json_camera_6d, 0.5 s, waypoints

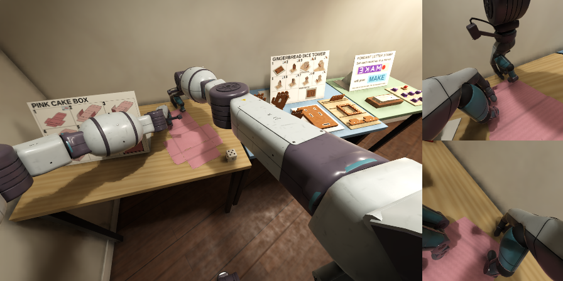R -208 -202 1014, 9 74 67, -63 -48 61, 24, tips 24 27 134, 25 89 135, 8 54 93. L -242 -113 909, 8 35 93, 38 86 -35, 14, tips 22 -41 153, 30 -75 154, 6 -76 155. Base. Camera 643, 0 -65 -76
{"right": {"position": [-0.208, -0.202, 1.014], "rotation": [-0.775, 0.476, -0.417, -0.626, -0.481, 0.614], "gripper": 0.024, "thumb": [0.024, 0.027, 0.134], "index": [0.025, 0.089, 0.135], "middle": [0.008, 0.054, 0.093]}, "left": {"position": [-0.242, -0.113, 0.909], "rotation": [0.924, -0.379, 0.061, 0.375, 0.858, -0.351], "gripper": 0.014, "thumb": [0.022, -0.041, 0.153], "index": [0.030, -0.075, 0.154], "middle": [0.006, -0.076, 0.155]}, "base": [0.000, 0.000, 0.000]}

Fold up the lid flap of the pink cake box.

{"right": {"position": [-0.206, -0.198, 1.018], "rotation": [-0.775, 0.479, -0.413, -0.625, -0.481, 0.615], "gripper": 0.024, "thumb": [0.024, 0.027, 0.134], "index": [0.024, 0.090, 0.136], "middle": [0.008, 0.054, 0.094]}, "left": {"position": [-0.242, -0.103, 0.920], "rotation": [0.924, -0.377, 0.063, 0.375, 0.858, -0.350], "gripper": 0.028, "thumb": [0.019, -0.027, 0.155], "index": [0.030, -0.075, 0.154], "middle": [0.006, -0.076, 0.155]}, "base": [0.000, 0.000, 0.000]}
